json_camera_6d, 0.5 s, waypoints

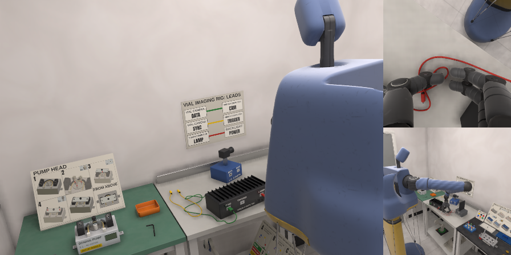R 482 315 1680, 12 95 29, -65 29 -70, 9, tips 0 -17 158, 15 15 159, -15 15 160. Base. Camera 860, -11 -95 -29
{"arm": {"position": [0.482, 0.315, 1.680], "rotation": [0.754, 0.104, -0.648, -0.646, 0.294, -0.705], "gripper": 0.009, "thumb": [0.000, -0.017, 0.158], "index": [0.015, 0.015, 0.159], "middle": [-0.015, 0.015, 0.160]}, "base": [0.000, 0.000, 0.000]}

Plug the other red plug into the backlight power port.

{"arm": {"position": [0.482, 0.315, 1.679], "rotation": [0.755, 0.104, -0.648, -0.646, 0.293, -0.705], "gripper": 0.023, "thumb": [0.000, -0.022, 0.158], "index": [0.015, 0.022, 0.160], "middle": [-0.015, 0.022, 0.160]}, "base": [0.000, 0.000, 0.000]}
